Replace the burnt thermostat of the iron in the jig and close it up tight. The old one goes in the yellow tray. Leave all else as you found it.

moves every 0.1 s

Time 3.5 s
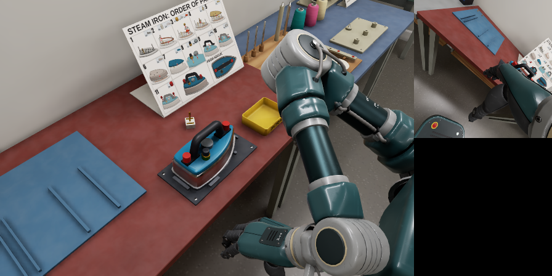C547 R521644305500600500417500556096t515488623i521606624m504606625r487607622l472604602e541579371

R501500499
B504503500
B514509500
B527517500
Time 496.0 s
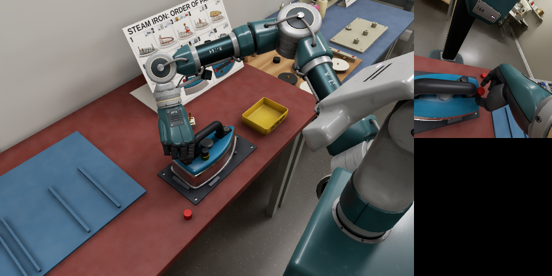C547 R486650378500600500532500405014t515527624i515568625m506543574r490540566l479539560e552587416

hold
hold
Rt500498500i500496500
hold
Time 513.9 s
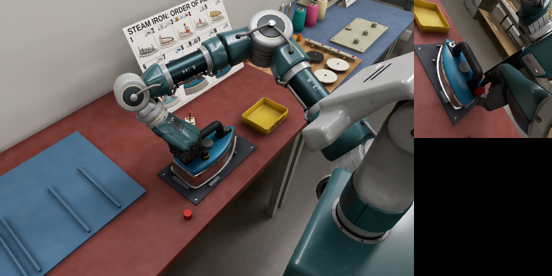C547 R486650378499600500598500480014t515526625i515568626m507542570r490539563l479538557e534587408

R500500499500502500500i500500499r500500502
R500500499500509500500m500501502r500500502l500500501
R501500499500515500500l500500501
R501500498500517500500m500501502r500501501
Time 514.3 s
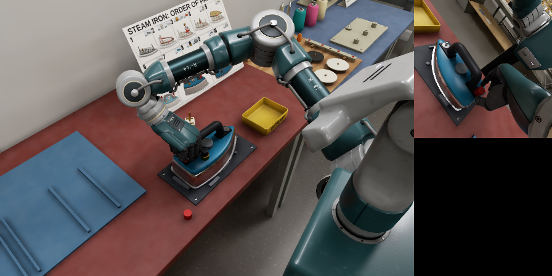C547 R486650378499600500594500466014t515526625i515568625m507542572r490539565l479538558e535588409

R501500498500517500500r500501501l500501501
R500499499501517500500
R500499499500517500500m500501501e508498504
R500500499500517500500
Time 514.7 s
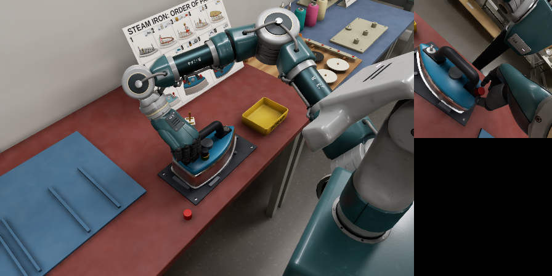C547 R486650378500600500582500443015t515526625i515568625m506543574r490540566l479539559e539587411

R501500498500517500500
R501500498500518500500
R500499499500518500500
R500499499500517500500
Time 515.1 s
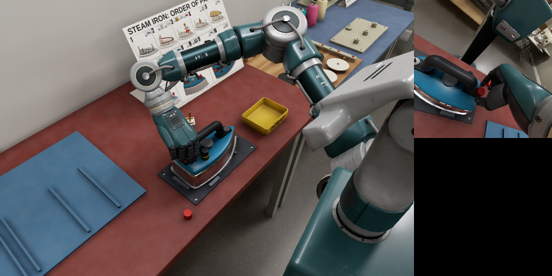C547 R486650378500600500564500423015t515526625i515568625m506544574r490540566l479539559e543587413

R500500499500517500500
R501500499500517500500
R501499499500517500500
R500499498500517500500
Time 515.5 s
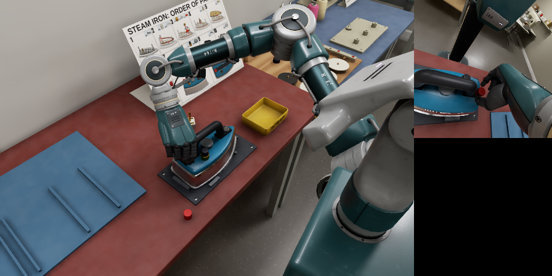C547 R487650378501600500542500409015t515526625i515568625m506544574r490540566l479539559e549588416

R500499498500515501500
R500499499500508501500
R500500499500502500500
hold
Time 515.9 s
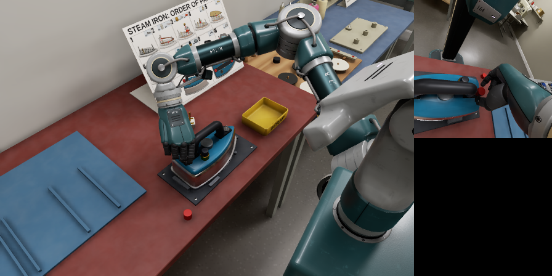C547 R486650378500600500532500405015t515526625i515568625m506544574r490540566l479539559e552587417

hold
Rt501505499i500498500
Rt501506499i500497500
Ri499496500
Rt500499500i500496500
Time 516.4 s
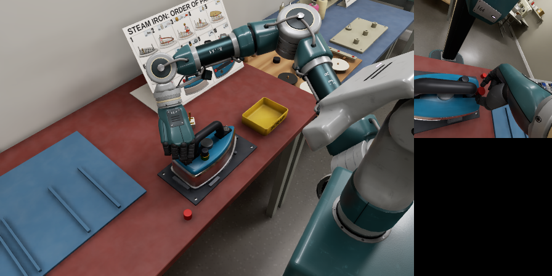C547 R486651378500600500532500405011t515529624i515566625m506544574r490540566l479539559e552588417

R501499498t500499500i500496500
Ri501496500
Ri500496500
Ri500496500
Rt500503499i500499499
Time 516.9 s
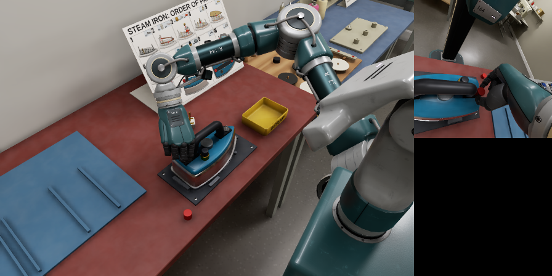C547 R486650378500600500533500405010t515528624i515561625m506544574r490540566l479539559e552587417

Rt501508498i501495498m500500498r500500499l500500499
Rt501512497i501491497m500500497r500500497l501500497
Rt501512497i501490497m500500497
R500499498500498500500i502490497m500500497r500500497l501501497
R500499498500492500500i502490497m500500497r500500497e493498496
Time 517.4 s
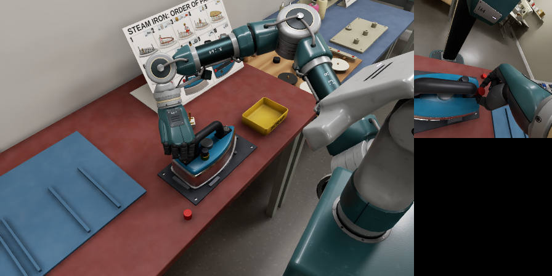C547 R486650378500600500535500406008t515529624i516560625m507544570r490540562l479540556e552588417

R500499498500485500500m500500497r500500497l500500498
R500499498501483500500m500500497r500500497l500500498
R501499499501483500500
R501499499500483500500m500500497r500501497l500501498
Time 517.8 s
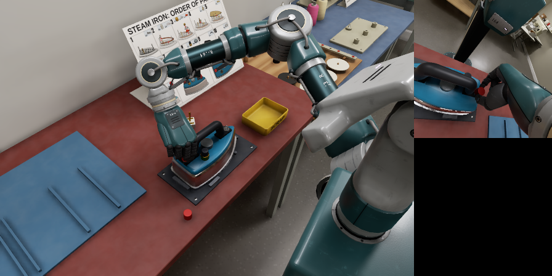C547 R486650378500600500557500418008t516530624i516560625m507544567r491540559l479540553e546587414

R501500499500482500500
R500500499500482500500m500500497l500501498
R500499498500483500500r499501499
R500500498501483500500
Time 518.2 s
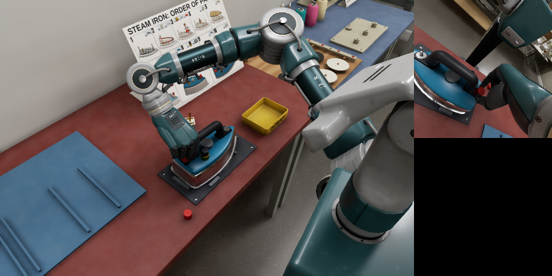C547 R486650378500600500577500436007t516530624i516560625m507544564r490541557l479541551e541588412

R500500498501483500500t499510498m500501499r499501499
R500499498500483500500
R500500499500483500500
R500500499501483500500e490497493
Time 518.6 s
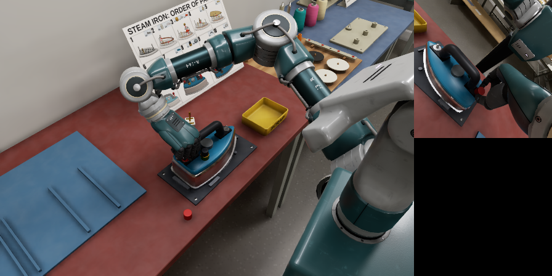C547 R486650378500600500591500458007t517530624i516560625m507545563r490542556l478541551e537588410

R499500498501482500500
R499500498500482500500
R500500499500485500500
R500500499500492500500t497508497i501489496r500501499l500501500
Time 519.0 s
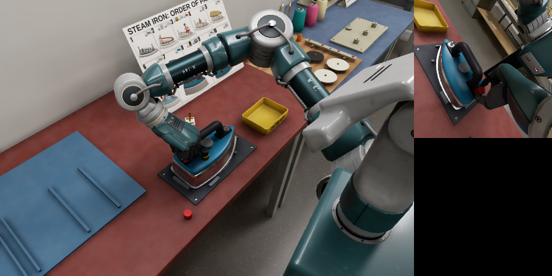C547 R486650378500600500598500480007t517531624i516561625m507545563r490542556l478541551e534587408

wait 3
Rt498505499i501492498
Rt500501500i500498500
Rt500499500i500501500
Rt500499500i500501500
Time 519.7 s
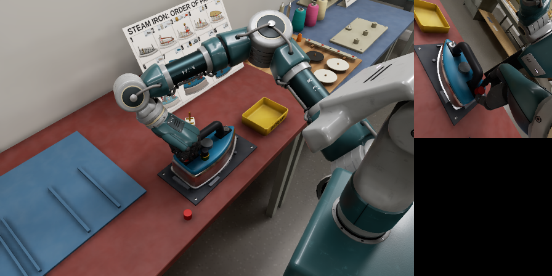C547 R486650378500600500598500481009t516530624i515563625m507545563r490543556l478542551e534587408

Rt500498500i500502500
Rt500497500i500502500
Rt500498500
hold
Ri500502500m500500502r500499502l500499501
Rt500499500m500499506r500498506l501498505
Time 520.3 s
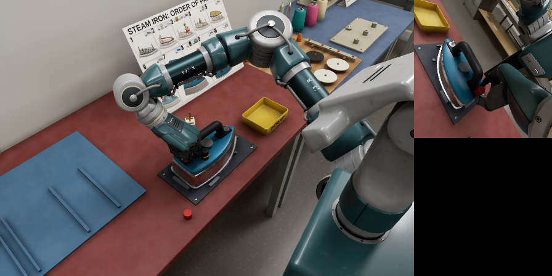C547 R486651378500600500598500480013t516527624i515565625m507545563r490542556l478542551e534587408

Rt499499500m500499504r500499504l501497505
Ri499501500m500499506r500498504l501498505
R500499498501502500500m499499505r500499505l500500503
R500499499501508500500t500499500i500501500m499500505l500500503
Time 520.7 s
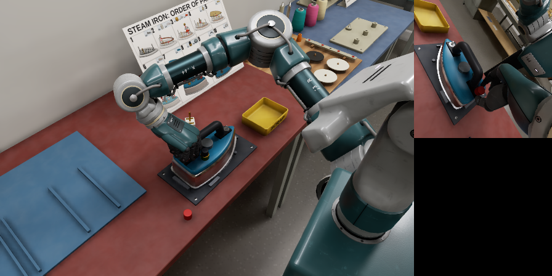C547 R486650378500600500598500479014t515527624i515568625m507543571r490540563l479539557e534587408

R501499499500514500500
R501500499500517500500m500500502
R500500498500518500500r500500501
R500499498500518500500m500500501
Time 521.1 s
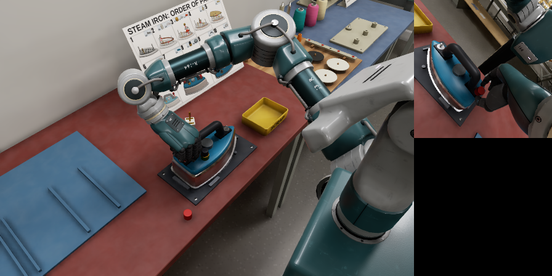C547 R486650378500600501590500457015t515526624i515569626m506543574r490540565l479539559e536588410

R501499499500517500500
R501499499500517500500
R501500499500517500500e510498505
R500500499500517501500
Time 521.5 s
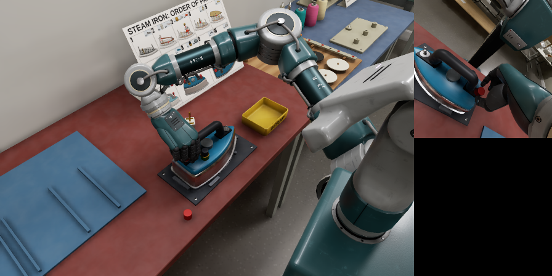C547 R486650378500600501576500435015t515526624i515568626m506543574r490540566l479539559e541587412

R500500499500517501500
R500500498500517500500
R500499499500517500500
R500499499500517500500
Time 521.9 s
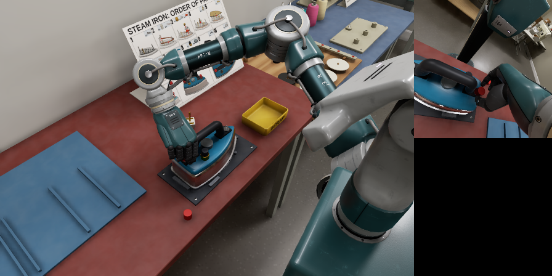C547 R486650378500600501557501418015t515526624i515568626m506543574r490540566l479539559e545587414

R500499499500517500500
R500500499500517500500
R501500498500515500500
R501499498500509500500
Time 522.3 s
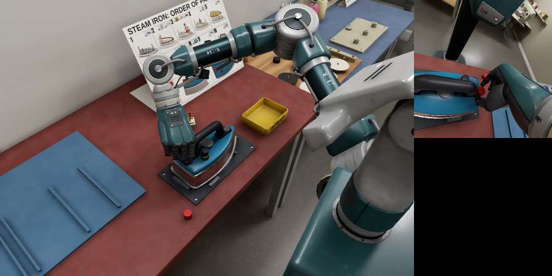C547 R486650378501600501535500406015t515526624i515568626m506543574r490540566l479539559e551587416

hold
hold
Ri500499500
R500500499t500504501i500495500
hold
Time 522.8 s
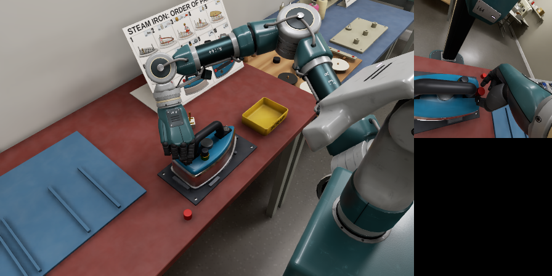C547 R486650378501600501532500405014t515527624i515567626m506543574r490540566l479539559e552587416

Rt500504500i500494500
Rt500501500i500494500
Ri501494500
Rt500504499i500497499
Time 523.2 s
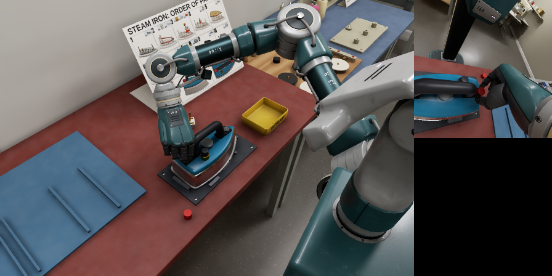C547 R486650378501600501532500405009t515529625i515561626m506543574r490540566l479539559e552587416

Rt501509498i501494498m500500498r500501499l500500499
Rt501514496i501490496m500500497r500500497l501500497
Ri502489496m500500497
Rt501513496i502488496m500500497r500500497l501501497
Rm500500497r500500497
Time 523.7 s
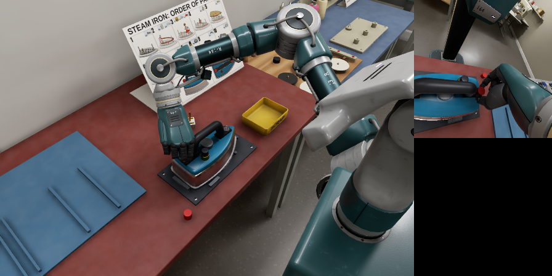C547 R486650378501600501532500405007t515530624i516561625m506544570r490540562l479540556e551587416

Rm500500497r500500497l500500498
R501499498500495500500m500500497r500500497l500500498
R501499499500488500500
R501499499500483500500t501513497m500500497r500501497l500501498
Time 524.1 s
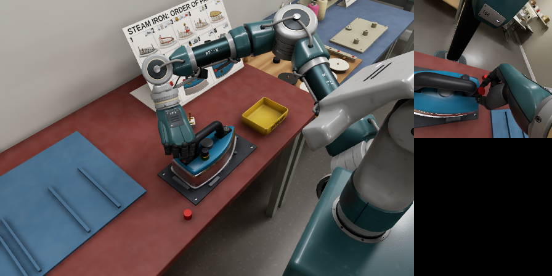C547 R486650378500600500543500410007t515530624i516561625m506544567r490540559l479540553e550588416

R501499498500482500500e486499494
R500499498500483500500m500500497l500501498
R500499498500483500500
R501500498500483500500m500501498r500501499l500501499
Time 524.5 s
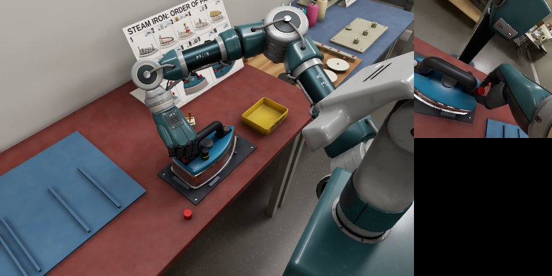C547 R486650378500600500565500424007t516530625i516561625m506544564r490541557l479541551e544588414

R501500498501483500500
R500499498501482500500
R500499499500482500500t499513496r500502499
R500500499500483500500
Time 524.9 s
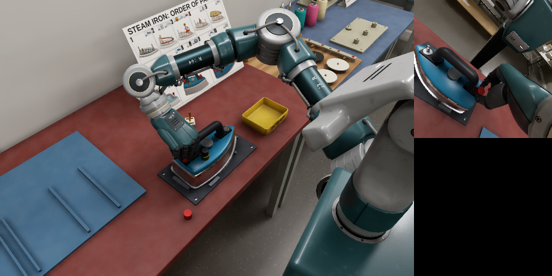C547 R486650378500600500583500444007t517531624i515561625m506545563r490543556l478542551e539588411

R500500499500483500500
R500499499501483500500
R500499499501483500500t498511497e492497494
R501499498500483500500t498509498i502489497
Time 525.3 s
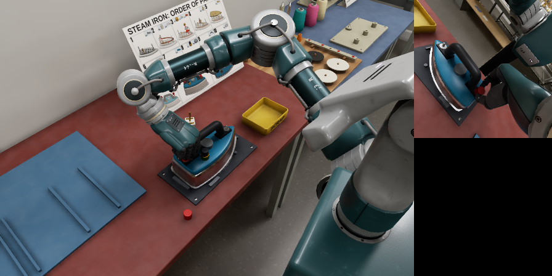C547 R486650378500600500594501467007t517531624i515561626m506545563r490543556l478542551e536588409

R500499499500483500500t497507498i501492498
R500500499500488500500t498509497i502490497
Rt498507498i501491497r499500501l500500501
Rt498505499i501493498m500500501
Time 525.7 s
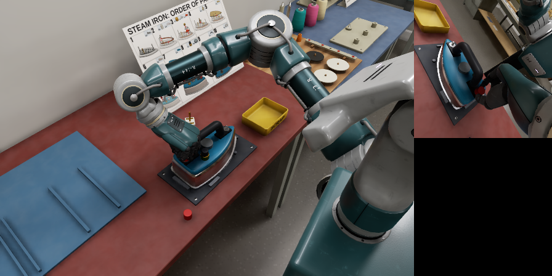C547 R486650378500600500598500480008t516531624i515562626m506545563r490543557l478542551e534587408

Rm500499502r500499502l501499502
Rt498505499m500500502l501499501
Rt499502499i500497499m500500501
Rt501500500i499500500m500501499r500501499l500501499
Rt501499500i500501500
Rt500498500i500501500
Rt500497500i500502500m500500499
Rt500496500i500504500
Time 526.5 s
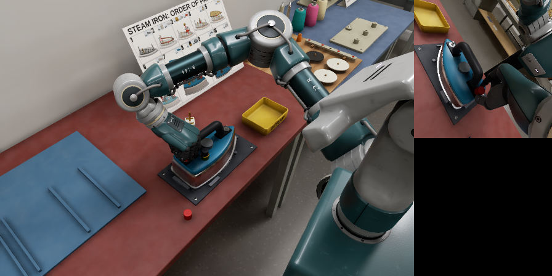C547 R486650378500600500598500480011t516528625i515564626m506545564r490543557l478542552e534587408

Ri500504500m500498503r500499502l500500502
Rt500499500m500499504r500498506l501498505
Rm500499507r500499504l500499503
Rm500500505r500501504l501497504
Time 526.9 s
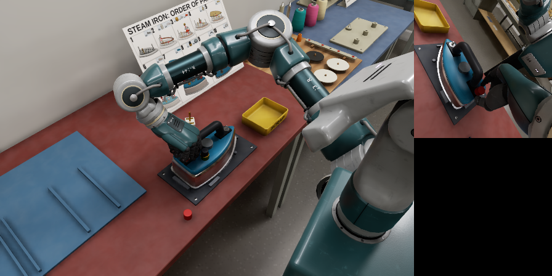C547 R486650378500600500598500480015t516526625i515568626m506544568r490541562l479541555e534587408

Rm500501504r500500502
Rm500500502l500499503
R500499498500504500500m500500502r500499501
R500499498501512500500t499500500m500500502r500499502
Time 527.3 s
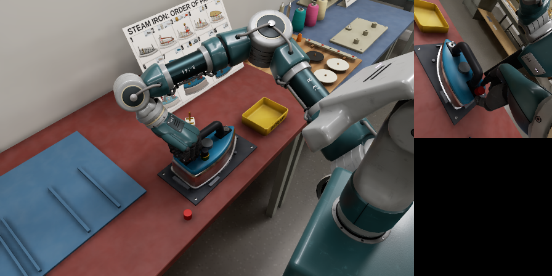C547 R486650378500600500598500478015t516526625i515568626m507544572r490541564l479539559e534587408

R500500499501516500500m500500502l500500501
R500500499500517500500
R500500499499517500500
R500500499500518500500
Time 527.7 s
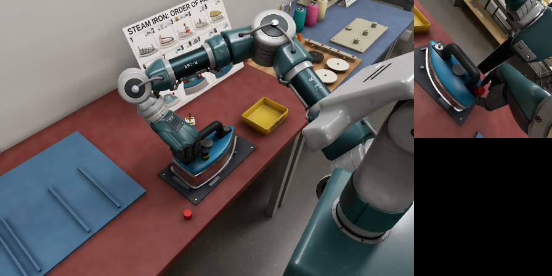C547 R486650378500600500589500455015t515526625i515568626m507543574r490541565l479539559e537588410

R500499499500518500500
R500499499500517500500e509498504
R501500499500517500500
R501500499500517500500
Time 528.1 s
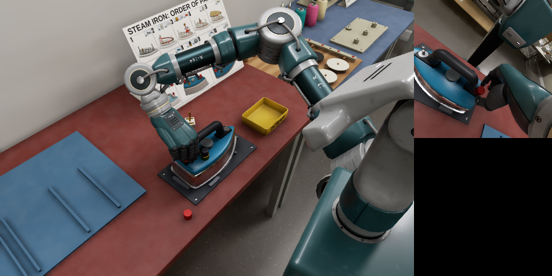C547 R486650378500600501574500433015t515526625i515568626m507543574r490541565l479539560e541587412

R501500499500517500500
R500499498500517500500
R500499498500517500500
R501499499500517501500
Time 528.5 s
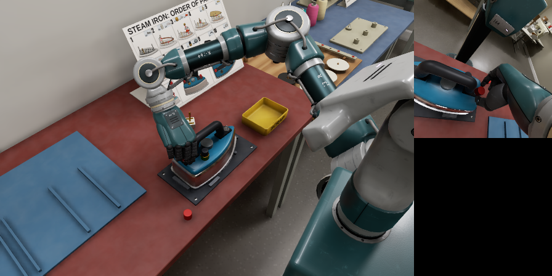C547 R486650378501600500554500416015t515526625i515568626m507543574r490541565l479539560e546588414

R501500499500517501500
R501500499500517500500
R500500498500512500500
R500499498
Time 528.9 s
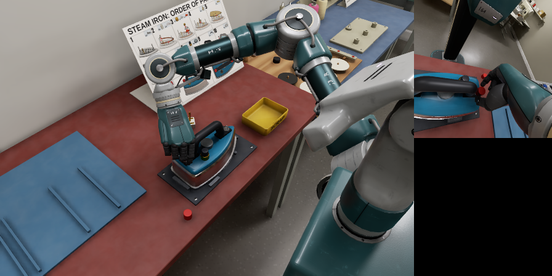C547 R486651379500600500533500406015t515526625i515568626m507543574r490541565l479539560e551588417

hold
hold
Rt500502500i500497500
Rt500506500i500493500
hold
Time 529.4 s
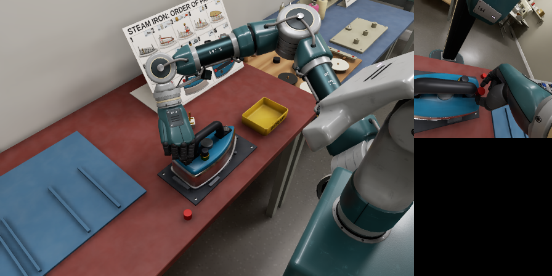C547 R486650378500600500533500406012t515528625i515566626m507544574r490541565l479539560e552588417

Rt500501500i500493500
Ri501493499
Rt501505499i501495499
Rt501511497i501492497m500500499r500500499l500501499
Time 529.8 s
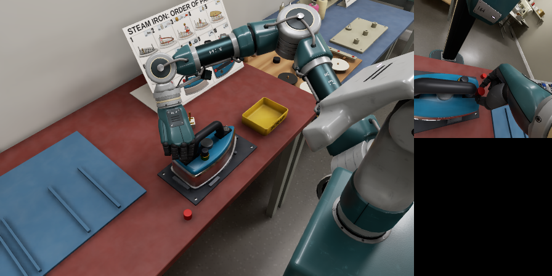C547 R486650378500600500533500406009t515528625i516561626m507544574r490541565l479539559e552588417

Rt501515496i502489496m500500497r500500497l501500497
Ri502488496l501501497
Rm500500497r500500497
Rt501510497i501491497m500500497r500500497l500500498
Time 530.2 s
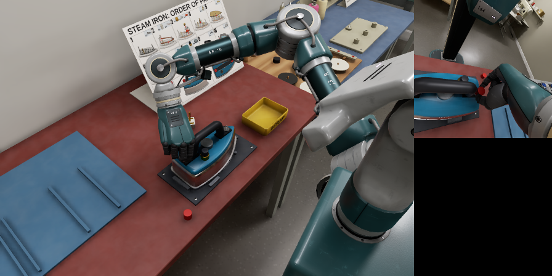C547 R486650378500600500533500406007t515530624i515560626m507544570r490541562l479540556e552588417

Rt501507498i501494498m500500497l500500498
Ri501495498m500500497r500500497l500500498
R501499499500495500500t501507499m500500497r500501498l500501498
R501499499500488500500l500501499
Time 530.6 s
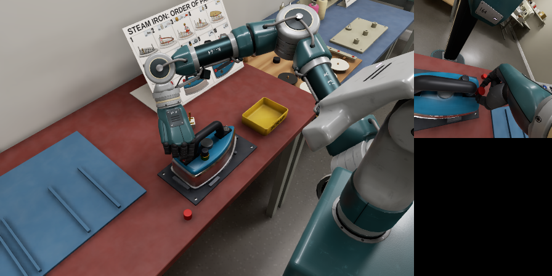C547 R486650378500600500538500408008t515530625i515562626m507544566r490541559l479540553e551588416

R500500498500484500500e485499494
R500500498501483500500
R501499498501482500500
R501500499500482499500
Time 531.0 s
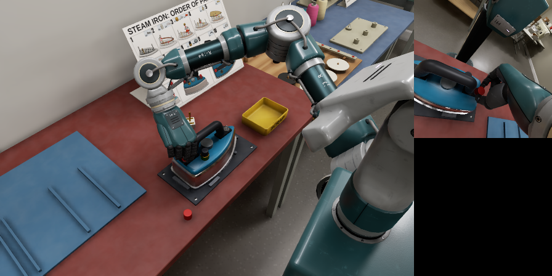C547 R486650378500600500561501421008t516530625i515561625m507544566r490541559l479541553e545587414

R500500499500483499500
R500499499500483500500
R501499499500483500500
R501500499501483500500
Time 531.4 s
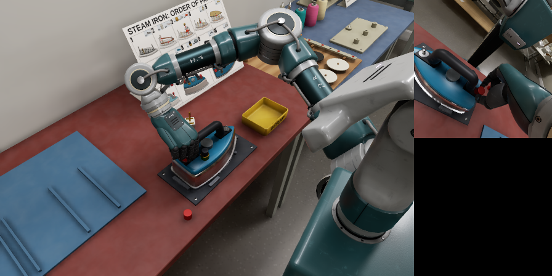C547 R486650378500600500579500439008t516530625i515562625m507544566r490541559l479541553e540588412

R501500499501482500500
R501499499500482500500t499506498i501493498m500500501r499500501
R500499499500483500500
R500499499500483500500
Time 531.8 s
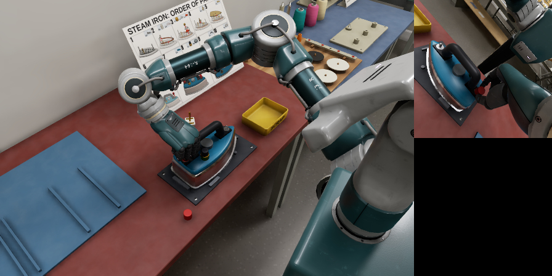C547 R486650378500600500592500462007t515531624i515562626m507544567r490541559l479541554e536588410

R500499498501483500500e492497493
R500499498501483500500e492492491
R500499499500488500500
hold
